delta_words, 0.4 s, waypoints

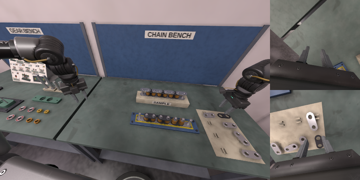R 576 473 357, -1 100 0, 10 0 100, 46. L -318 391 370, 0 100 0, 86 0 52, 39. Base. Camera 562, 0 66 75, 100 0 0

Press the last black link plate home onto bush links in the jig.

R right 56 down 43 away 2 tipaway 0 L right 0 B500500500
